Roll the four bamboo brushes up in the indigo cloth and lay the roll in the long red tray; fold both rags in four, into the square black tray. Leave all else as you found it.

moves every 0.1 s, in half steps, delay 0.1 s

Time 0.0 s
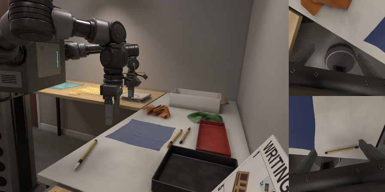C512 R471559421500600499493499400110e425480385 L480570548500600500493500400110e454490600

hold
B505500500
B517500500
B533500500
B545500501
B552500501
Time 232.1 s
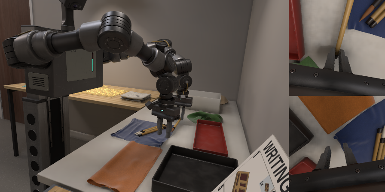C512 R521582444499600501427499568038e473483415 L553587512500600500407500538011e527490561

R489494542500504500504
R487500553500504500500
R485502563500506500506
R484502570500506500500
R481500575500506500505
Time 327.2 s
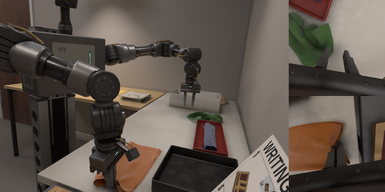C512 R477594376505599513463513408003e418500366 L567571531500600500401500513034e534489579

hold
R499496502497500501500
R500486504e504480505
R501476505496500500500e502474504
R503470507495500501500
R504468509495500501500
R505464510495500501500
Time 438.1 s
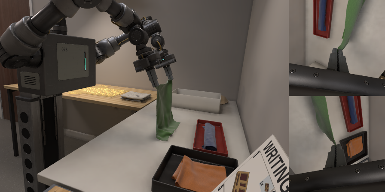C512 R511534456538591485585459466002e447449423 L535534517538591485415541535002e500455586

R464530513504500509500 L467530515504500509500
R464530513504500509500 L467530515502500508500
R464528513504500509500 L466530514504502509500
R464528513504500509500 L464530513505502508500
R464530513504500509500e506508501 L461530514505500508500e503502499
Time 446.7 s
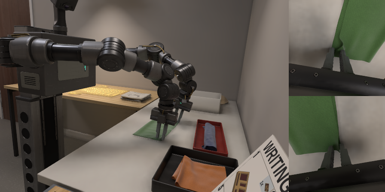C512 R521592455492600503593509463008e467501440 L548591514482598508409480537010e515497543

R504500498499498497500 L501498491499498497504
R504500498500498496505 L501498491499498497508
R504500498499498495500 L501500491499500497500
R505498496499498495500 L501500487500500496500
R508498495499498495500 L504498486
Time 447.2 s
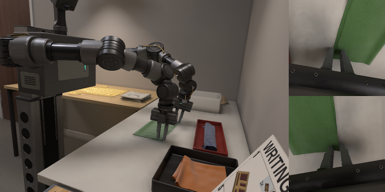C512 R522592454496600502594505465018e466500438 L548591511484598508408483536017e514497542

R510498495499498495500 L507496488499498497500
R510496495499498495500 L508496486499498497500
R511496493497498493504 L508496486500498496503
R509494494497496493500 L507496485500498496500
R506494494499496495500 L506494487500498496504
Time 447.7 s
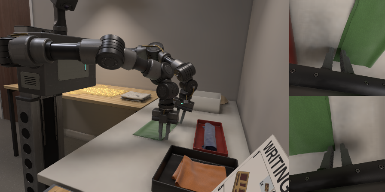C512 R524591453501600500594499467022e466499436 L550590507487599508407485535018e513497539

R502490497500496496500 L500490488499498495500
R501484498 L495484490499498495500
R498476499499496497500 L491478492497498493500
R496472500 L488472493498498492500
R497468498501496498500 L487468490498498492500
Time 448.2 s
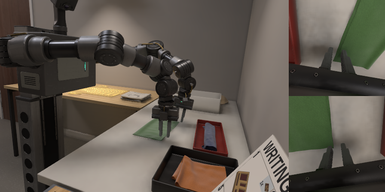C512 R525586452504600500595496470022e466494433 L549586505493600506406491533021e514493543

R497470498501496498500 L484470488498498492503
R496476500500494500500 L483474490497498493500
R495482501500494500500 L484480492499498495500
R492490502500494500500 L483488494499496495500
R493494500500492500500 L481492493499494495500
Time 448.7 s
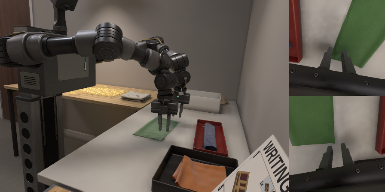C512 R523580452505600501597496475022e465489430 L545580502499600505405498531024e514488548

R493496500500488500500 L475494494499494497500
R493496500500484500504 L471494494499494497503
R493496500502480501500 L466494498500492496500
R490496501502476501500 L462496501500490496504
R490496501502474501500 L461496500499490497500e501492514
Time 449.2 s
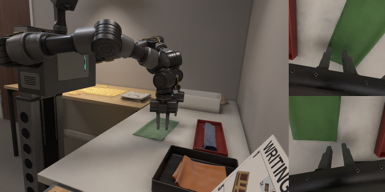C512 R522579453504600502599496491026e464487428 L537578502503600504403502524028e515487552

R490498501500470500500 L460496501499488497500e501492514
R492496502500468500500 L461496500499488497500e500492512
R492496502501466503500 L458498500499488497500e499490506
R492496502501466503500 L456496499499488497505e497484505
R490498501502464501503e500502496 L454496498499488497503
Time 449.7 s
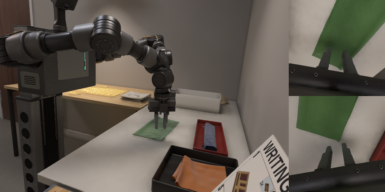C512 R519579453502600503598497520026e463484428 L526577501506600504401505513033e514484554

R490498501502462501500 L457496497499488497500
R493498500502462501500 L458496496499486497500e498490496
R491498504502462501497 L458496496499486497500e496488491
R491498504502462501500 L458496496499488497500e497492489
R491498504503462499500 L462498493499490497500e498498487
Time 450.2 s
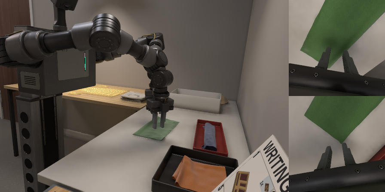C512 R517578454500600505585498552026e463483427 L515576501509600504400508502031e514481553

R489498503503462502500e500500493 L466500491499490497500e496496484
R490500501503464502500 L467500489498490499505e494486480
R492500502503466502500 L468500488498490499500e491478476
R492498502503466499500e499498497 L467502485499490497500e491484472
R491498504503468499505 L466502482499490497497
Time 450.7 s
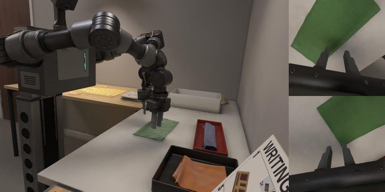C512 R515578455497600507563496577026e463482426 L506577498511599504401511492036e512478547

R490500501503472502500 L464502478499490497500
R492500502503474502503 L464502474499490497500
R493500503503476499500 L464504474499490497500
R493500503503478499500 L462506475498490499500
R495498501502484501500 L463504473497490498500
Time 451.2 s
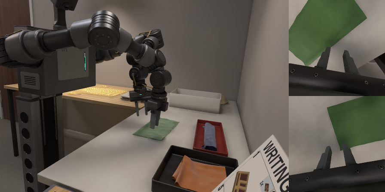C512 R513578456494599509544494590029e462481426 L497578491513599504402513483033e510479537

R493500503502488501500 L465502472498490496500
R493500503502492501500 L467504473499490497500
R493502500 L465506472498490499500
R493504500501500503500 L466506470498492499500
R495506501 L469504470499492497500e482500456
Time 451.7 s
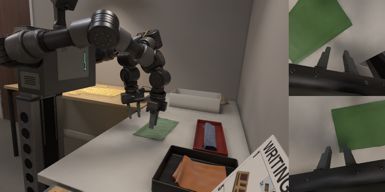C512 R511579456492599510538494592029e462481426 L488579484514599504405515474033e506481526

R496506502501500503500 L473506475499492497500e483498462
R495504501501500503500 L474506477498492499500
R495506501 L477506479498494499500
R496506502502500501500 L479504480498494499500
R497506501502500501500 L482502484e483498474
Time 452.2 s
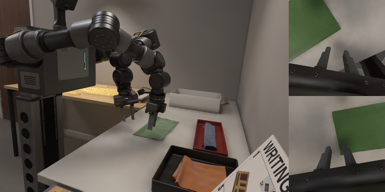C512 R510580457490599511538494592029e463482426 L482580478516599504407516467033e502482517

R497504501 L484502488498496499500e485488479
hold
L497500498500500500500
hold
hold
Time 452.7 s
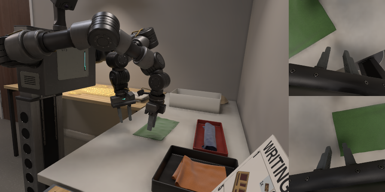C512 R509581457490599511538494592029e463482426 L479580476516599503407516466033e500480514

B501500500
B509500500
B522500500
B531500500
B528500500
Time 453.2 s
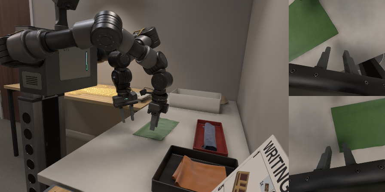C512 R516580454490599511538494592029e470482423 L486580473516599503407517466033e507480511

B516500500
hold
L487492506
hold
hold
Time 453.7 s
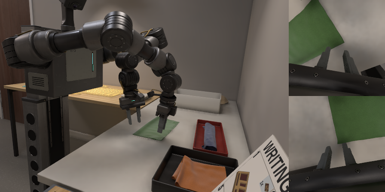C512 R519580453491599511538494592029e473482421 L489580472517599503407517466033e511480510

hold
hold
hold
R493494503500500500500
R497498501
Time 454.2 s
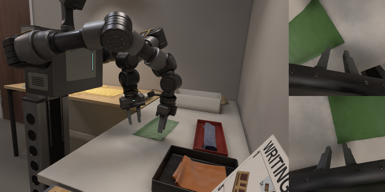C512 R520580453490599511538494592029e474482421 L490580472516599503407516466033e511480510

hold
R502506501 L502506497501500503504
R497512505 L498512492500500504500
R495520509499502497500 L497518489499498506500
R497524510 L500522488499498509500
